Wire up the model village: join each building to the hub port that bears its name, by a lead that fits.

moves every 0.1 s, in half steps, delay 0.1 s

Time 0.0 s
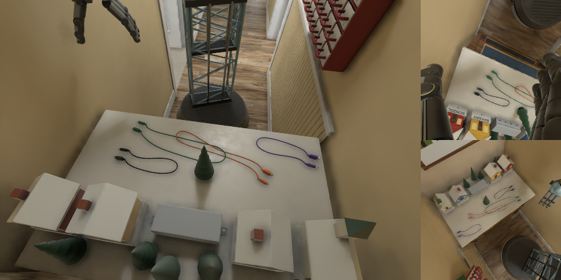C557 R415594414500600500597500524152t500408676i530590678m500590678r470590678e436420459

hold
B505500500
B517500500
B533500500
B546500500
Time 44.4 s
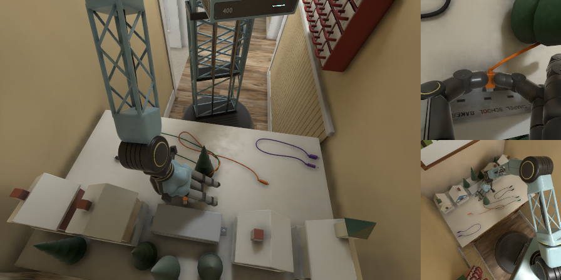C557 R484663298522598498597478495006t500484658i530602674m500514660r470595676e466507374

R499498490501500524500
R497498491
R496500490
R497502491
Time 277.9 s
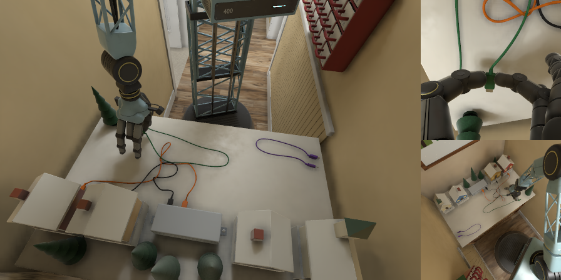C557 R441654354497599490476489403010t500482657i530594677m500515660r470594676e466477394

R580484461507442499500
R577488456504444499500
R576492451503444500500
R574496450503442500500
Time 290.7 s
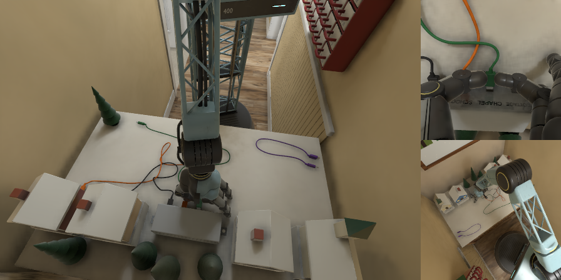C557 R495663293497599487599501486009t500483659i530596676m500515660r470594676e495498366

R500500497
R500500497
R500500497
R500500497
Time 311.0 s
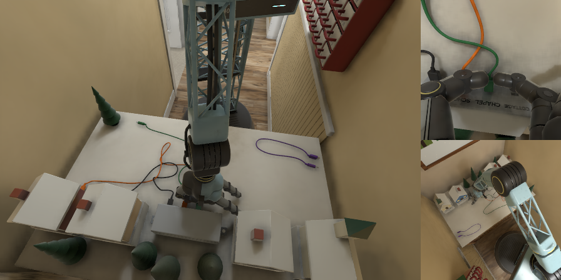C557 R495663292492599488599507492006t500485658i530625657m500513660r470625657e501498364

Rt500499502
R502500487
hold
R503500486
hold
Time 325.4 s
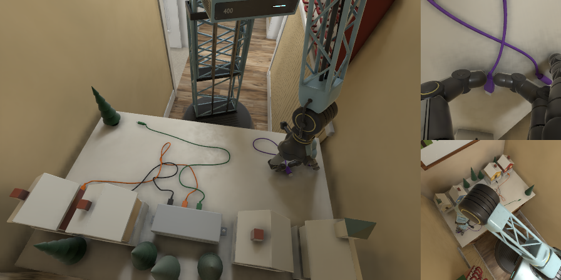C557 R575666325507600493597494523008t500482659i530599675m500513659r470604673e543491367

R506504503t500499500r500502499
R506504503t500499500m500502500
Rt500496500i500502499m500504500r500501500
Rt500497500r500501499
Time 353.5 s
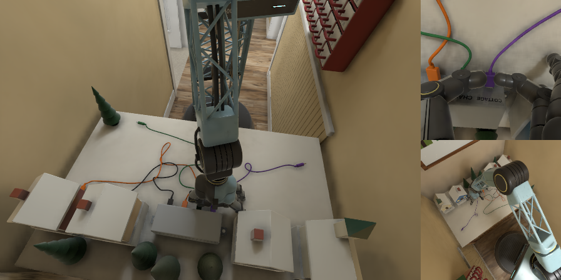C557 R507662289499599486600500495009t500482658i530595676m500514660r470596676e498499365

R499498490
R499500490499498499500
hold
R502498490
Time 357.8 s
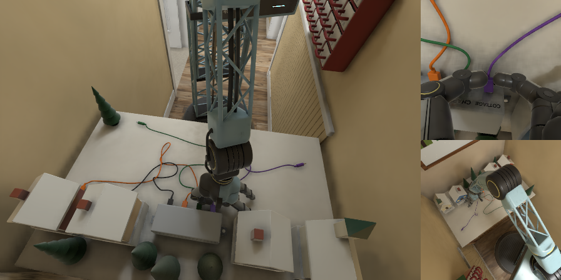C557 R507664291492599488599507491007t500483658i530624657m500513660r470622659e507499363

R504496484500498500500t500502500
R503498486
Rt500502500
hold
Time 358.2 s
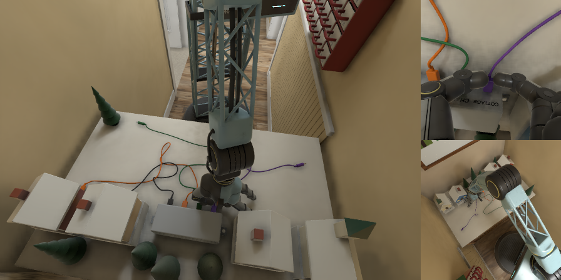C557 R508663290492599488599507491006t500484658i530624657m500513660r470622659e507499363

hold
R499498499t500499500m500502500
R497494511
R501480524500496500500t500498500
R511464531499492499500t500498500m500501500
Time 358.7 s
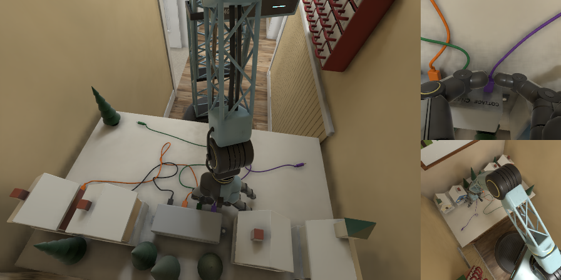C557 R508663292492599487599507492008t500484658i530624657m500515660r470622659e507498363

R539460540499474496500t500495500m500504500
R566470550497454494500m500504500
R579478552499440493500
R584482546497436491500t500498500
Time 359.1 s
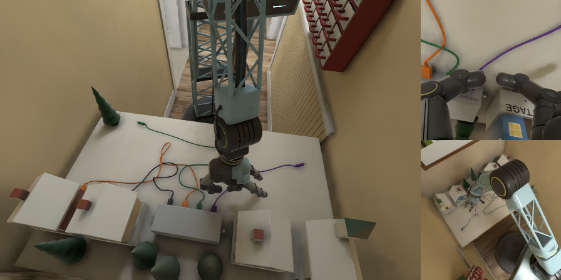C557 R517656301498599484599504515016t500480658i530624657m500518660r470622659e506488368

R586486545499434490500
R590488546499434490500
R593490546500434492500
R596494543500434492500
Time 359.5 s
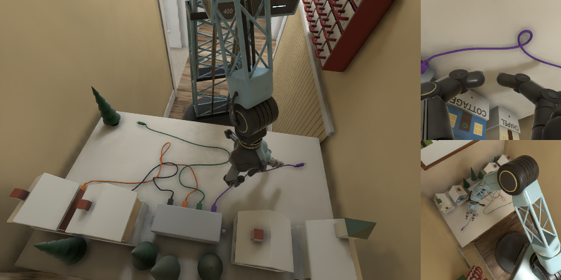C557 R533653309510598485584500554017t500479658i530624657m500519660r470622659e500485372

R596498538501434493500
R594498531501434493500
R594500525503432492500
R592502525503434492500
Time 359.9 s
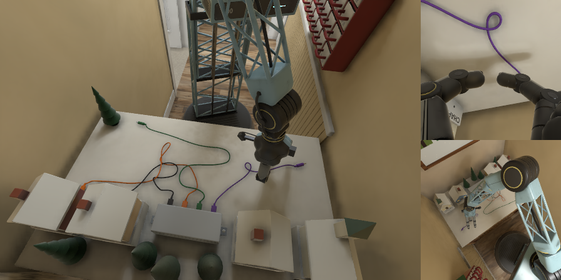C557 R556652318520598494544497590017t500479658i530624657m500519660r470622659e493490371

R594510528503434492500
R599516529501434493500
R597520528501438493500
R587520524503444494500
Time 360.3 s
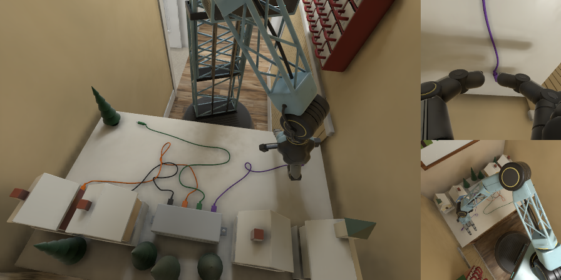C557 R576654325525597506497494600017t500479658i530624657m500519660r470622659e489503365

R566520519503456494500
R545518515501470496500
R521510507500484497500
R507502504
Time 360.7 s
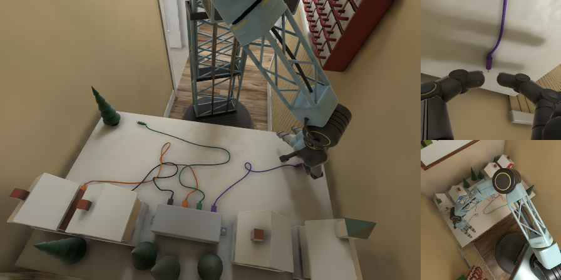C557 R588658328524596515469493595017t500479658i530624657m500519660r470622659e494516360

R501500501500500500500
hold
hold
R499508499
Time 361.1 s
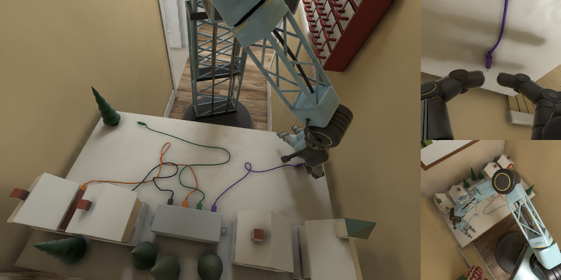C557 R589658329524596515468493594017t500479658i530624657m500519660r470622659e494516359

R499518499
R497528500500502500500
R497530500
R496528501
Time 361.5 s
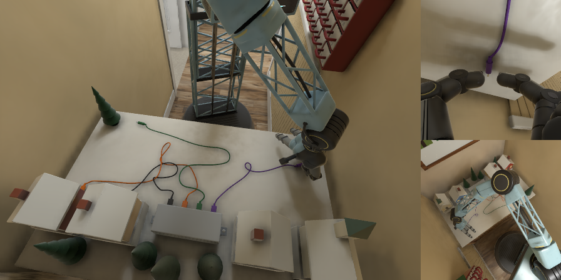C557 R588662329524596515468493595017t500479658i530624657m500519660r470622659e495519359

R499524501
R499520501
R499514501
R499510501
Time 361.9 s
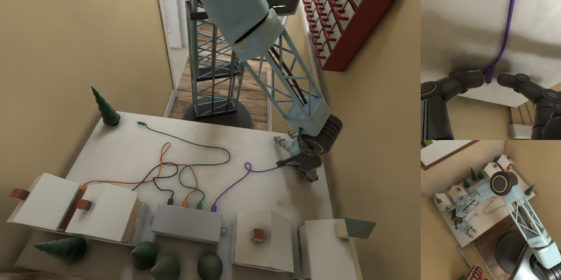C557 R588666329524596515469493595017t500479658i530624657m500519660r470622659e495522357

R499508501
hold
hold
R499502499t500502501m500498500r500502498
R499500496497500500500t500505501m500495500
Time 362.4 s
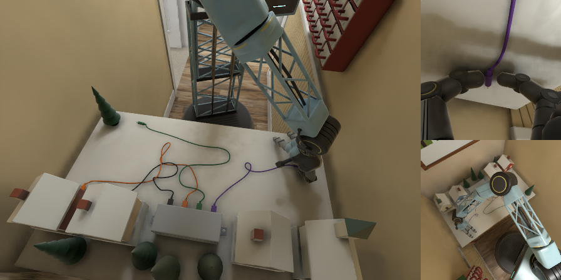C557 R588668329525596515469493595017t500479657i530624657m500519660r470622659e496523357

hold
R501500499t500504500m500495500r500503497
Rt500504500m500495500
Rm500495500
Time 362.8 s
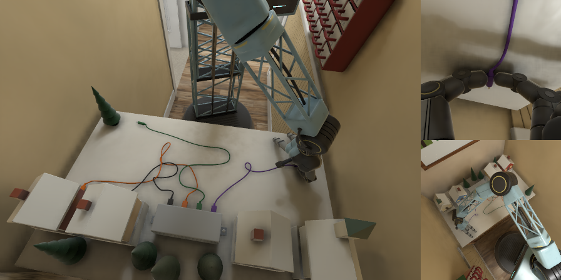C557 R588668328525596514469495595008t500483658i530624657m500514660r470621660e496522357

R500496500t500500499i500500501m500497498r500503497
R500490500t500501498i500498502m500495497r500501499
R500482500t500503498i500495505m500494497r500500499
R499476501r500500499
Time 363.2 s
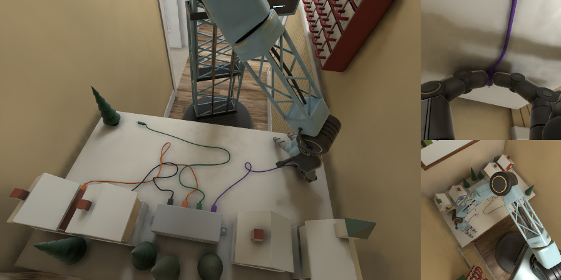C557 R588667328525596514469495595005t500484658i530625656m500512660r470620661e496522357

R497472503t500504498i500498502m500494497r500500499
R499470501t500505498i500497502r500499500
R500478503t500505497i500495504m500493496r500499501
Rt500506497i500494505m500492496r500499501
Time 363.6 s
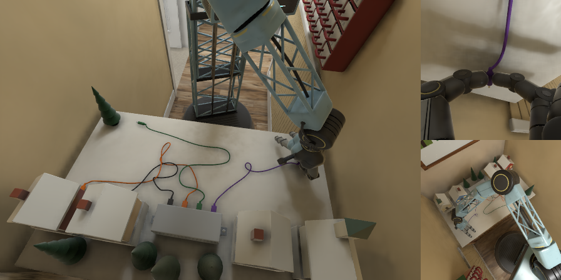C557 R587662328525596513469495595004t500484658i530618663m500512660r470613666e495517359

R501500501i500492506m500491496r500499501
Ri500494504m500491495r500497502
R500500500
Ri500499500r500498501
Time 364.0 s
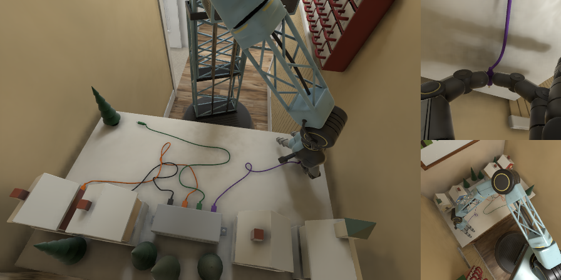C557 R588661328525596514469495595004t500484658i530609670m500512660r470611668e495517359

R493498493501510501500r500498501
R480496483503526500500r500496502
R465496473503542500500t500507496m500490495r500495503
R452498466504554501500t500508495m500488493r500495503
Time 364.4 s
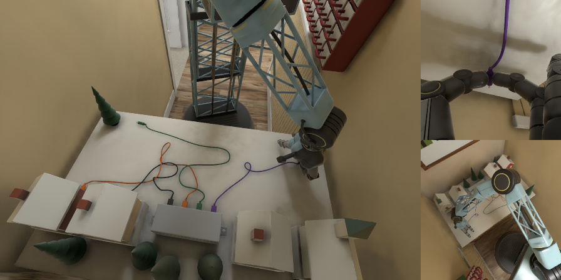C557 R586660327525596513477493597004t500484658i530602674m500512660r470607671e494516360

R447494460506562500500t500509494m500486492r500495503
R444492457506566500500t500510494m500484491
R441492457504566499500t500511493m500484490r500498501
R444496460504564499500t500512493i500507496m500483490
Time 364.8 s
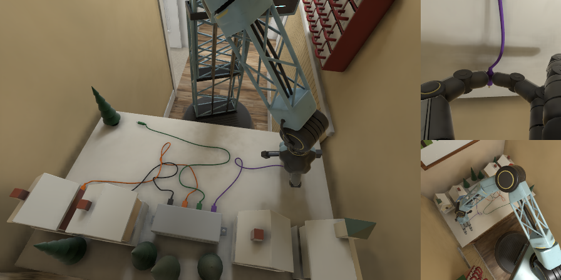C557 R577660320528596506513490599004t500484658i530602674m500512660r470602674e491510362

R444500460506564497500m500482489r500500499
R444502463506564497500t500513492
R441504463503564497500m500481488r500498500
R441504463501564496500r500495502
